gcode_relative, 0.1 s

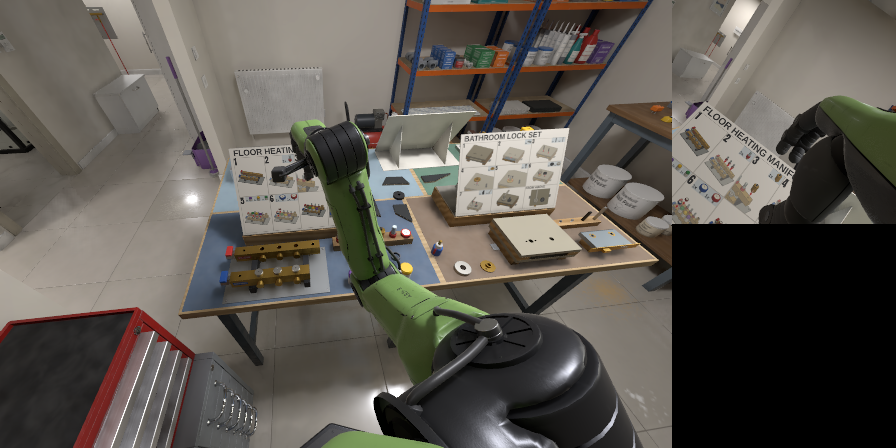R 559 -251 446, 46 -13 -88, 85 -23 48, 54, tips 15 12 124, 24 81 126, 6 81 126, -10 41 66. Base. Head -33 46. Camera 117 -44 748, 58 -38 -72, -55 -84 0

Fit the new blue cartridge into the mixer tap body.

G91 G1 X-0.4 Y-0.1 Z-9.0 A0.0 B0.0 C0.0 S54.8
